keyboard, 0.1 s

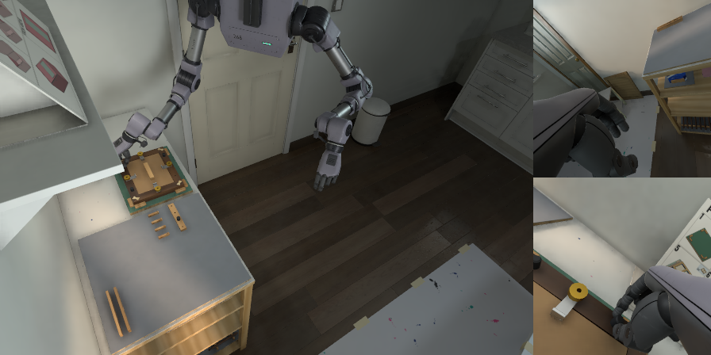R -550 1086 1020, -6 100 -3, -84 -6 -53, 0, tips 12 35 123, 21 56 125, 5 45 63, -12 42 56, -28 40 51. L 279 940 855, -1 100 0, 31 1 95, 34, tips 15 -23 124, 23 -71 125, 5 -71 125, -11 -40 66, -27 -38 60. Base. Camera 1142, 6 73 68, 100 -8 0

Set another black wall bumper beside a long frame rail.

R> r1
